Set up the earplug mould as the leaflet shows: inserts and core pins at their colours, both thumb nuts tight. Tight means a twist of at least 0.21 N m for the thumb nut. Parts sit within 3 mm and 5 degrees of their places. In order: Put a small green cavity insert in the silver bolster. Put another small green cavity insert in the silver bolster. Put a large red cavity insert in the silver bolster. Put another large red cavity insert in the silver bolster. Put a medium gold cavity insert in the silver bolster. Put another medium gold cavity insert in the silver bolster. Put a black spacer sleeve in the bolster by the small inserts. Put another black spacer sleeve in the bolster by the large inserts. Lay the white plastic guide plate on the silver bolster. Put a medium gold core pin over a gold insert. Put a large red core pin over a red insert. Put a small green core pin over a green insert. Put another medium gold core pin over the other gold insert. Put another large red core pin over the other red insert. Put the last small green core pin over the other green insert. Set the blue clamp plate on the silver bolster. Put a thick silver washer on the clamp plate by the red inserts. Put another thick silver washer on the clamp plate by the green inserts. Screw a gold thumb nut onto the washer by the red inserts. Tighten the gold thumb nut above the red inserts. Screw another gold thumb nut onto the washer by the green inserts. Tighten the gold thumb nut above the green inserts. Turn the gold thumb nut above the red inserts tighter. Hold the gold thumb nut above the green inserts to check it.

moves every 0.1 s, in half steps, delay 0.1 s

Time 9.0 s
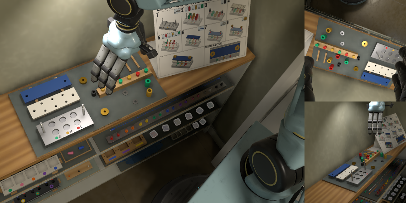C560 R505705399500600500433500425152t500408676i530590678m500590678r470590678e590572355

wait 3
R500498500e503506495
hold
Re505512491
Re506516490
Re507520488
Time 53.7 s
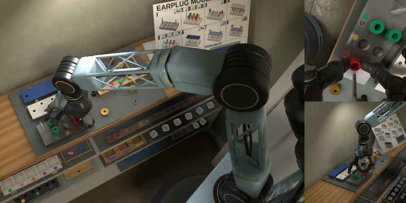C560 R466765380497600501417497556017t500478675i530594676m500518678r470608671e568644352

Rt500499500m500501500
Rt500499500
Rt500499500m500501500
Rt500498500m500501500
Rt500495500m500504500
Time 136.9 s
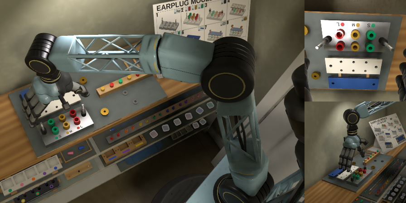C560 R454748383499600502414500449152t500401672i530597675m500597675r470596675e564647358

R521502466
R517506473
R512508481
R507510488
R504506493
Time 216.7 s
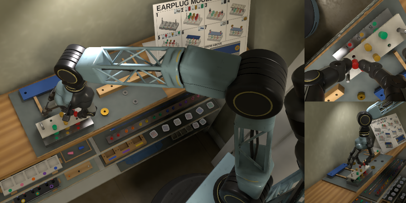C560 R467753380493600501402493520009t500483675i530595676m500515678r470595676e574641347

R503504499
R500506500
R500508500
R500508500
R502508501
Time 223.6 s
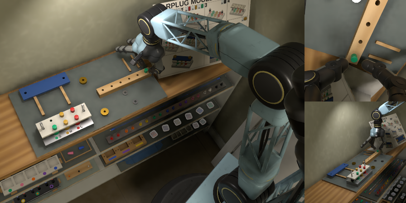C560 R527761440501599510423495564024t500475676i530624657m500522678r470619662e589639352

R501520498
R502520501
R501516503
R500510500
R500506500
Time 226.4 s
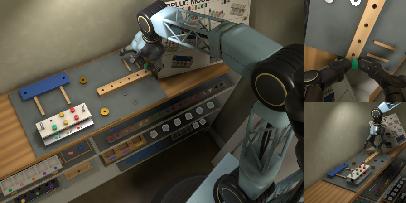C560 R524755438501600510422495563010t500481675i530600675m500514677r470598675e590638350

R438490460500490500500
R436492458500488500500t500506498i500499500m500490496r500498501
R436494458500488500500r500496502
R435494457499488502500
R435492457499488502500i500498501m500491497
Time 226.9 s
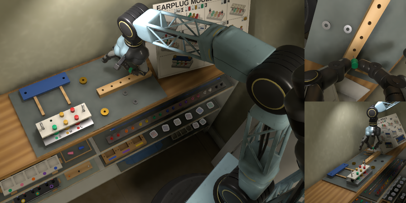C560 R507752427501599510416495554010t500481675i530596676m500514677r470596676e586639349

R436490458499488502500
R436492458500488500500
R436494458500488500500
R436494458499488502500
R435490457501488503500
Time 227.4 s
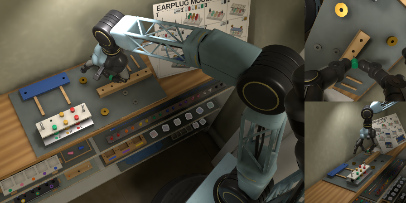C560 R490750416499600510411495544010t500481675i530595677m500515678r470594677e580640349

R435490457502488501500e479506508
R436492456500488500500
R439492458499486502500
R439494453499484502500
R440496452499484502500
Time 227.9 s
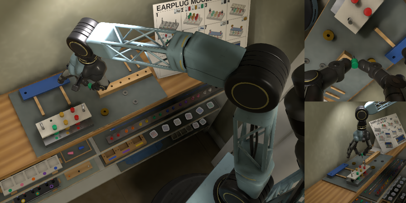C560 R473747404497599510406494533010t500481675i530595677m500515678r470594677e573642351

R439498453499484502500
R440496452500484500500
R442496450502484501500
R444496449501484503500
R445496448499486502500
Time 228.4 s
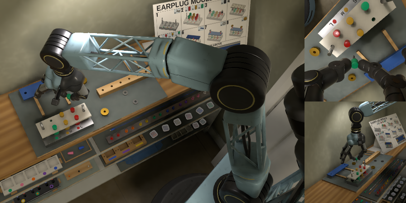C560 R457747391496599510402494519010t500481675i530595677m500514678r470594677e565645351

R448500447499490502500
R455506447500494500500
R469516455
R487526468m500492497
R501526484
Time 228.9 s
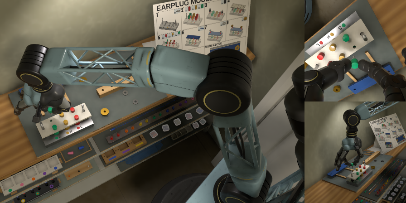C560 R445749378495599509401494512010t500481675i530595677m500515678r470594677e558648350

R503518495
R501510498
R500504500
hold
hold
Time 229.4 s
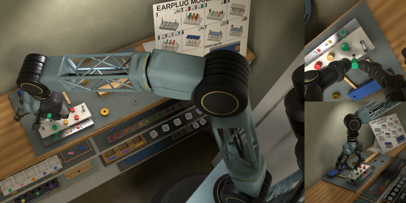C560 R446752377495599509401494512010t500481675i530595677m500515678r470594677e558648350

R501502503
hold
R499504502
R500506500
R500508500
R502506501
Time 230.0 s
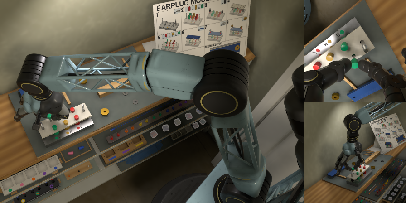C560 R446754377495599509401494512010t500481675i530595677m500515678r470594677e557648350

R502506501
R500508500
R500508500
R500508500
R502506501
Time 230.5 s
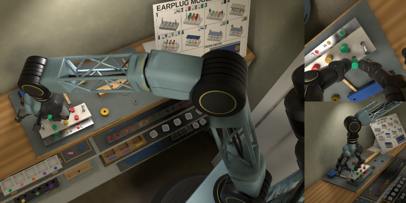C560 R446756377495599509401494512010t500481675i530595677m500515678r470594677e557649350

R500508500
R501508498
R501506498
R500504500
hold
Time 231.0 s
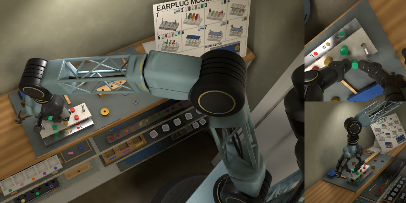C560 R446757377495599509401494512010t500481675i530595677m500515678r470594677e556649351

hold
hold
Rt500503499m500496499
Rt500500499m500499500
Rt500499500m500501500
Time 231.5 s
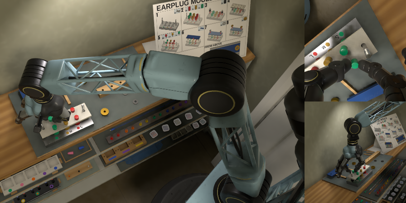C560 R446758377495599509401494512011t500481675i530595677m500515678r470594677e556649351

Rt500499500
Rt500499500m500501499
Rt500498500
Rt500495500m500504500
hold
Ri500504498r500504498
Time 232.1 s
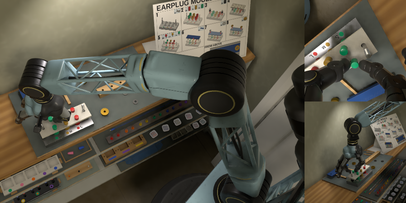C560 R446758377495599509401494512017t500478675i530595677m500518678r470594677e556649351

Rt500497500
Rt500499500i500507497m500502500r500507497
hold
Rt500500501m500501500
hold
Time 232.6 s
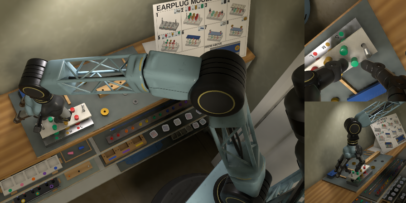C560 R446758377495599509401494512023t500475675i530602673m500521678r470602673e556649351

Ri500501499r500501499
hold
Rt500501500
R502496501
R500488500
R500476500i500505497m500501500r500506497
R499466502i500513491r500513491
R498460511500496500500i500516489r500516489
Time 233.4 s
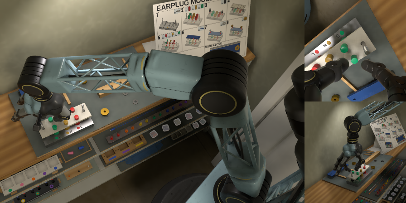C560 R446753377495599509401494512023t500476675i530607670m500522678r470608670e557648350

R498460522501488498500t500499500i500515489r500514489
R496470533501478498500t500499501i500510492r500510492
R495488542501470498500i500506495r500506495
R495502546502466497500r500504497
R494506548502464497500
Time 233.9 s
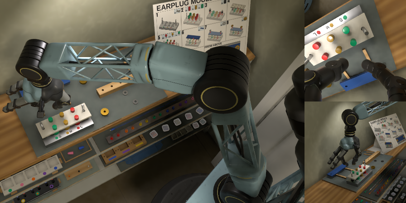C560 R445747386494599509401495490024t500475676i530623658m500522678r470623658e557649354

R492510547502464497500i500501499
R491518549502464497500
R491522549502466497500
R491524546502466497500
R491522541501470498500
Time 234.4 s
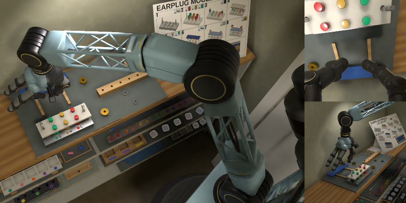C560 R443752399495600509409499458024t500475676i530624657m500522678r470624657e554654363

R493518531501476498500
R497510520503486499500
hold
hold
R500500500
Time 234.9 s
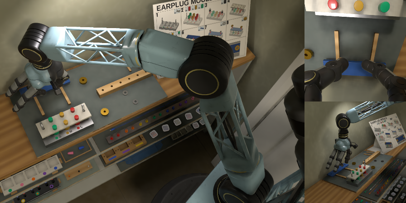C560 R442754404495599509415500448024t500475676i530624657m500522678r470624657e552656366

hold
Rt500495501m500505501
Rt500471505i500499501m500529504r500499501
Rt500442501i500497502m500552502r500496502
Rt500422486i500496502m500574490r500498500
Rt500434480m500570479r500498500
Rt500455479i500497501r500498501
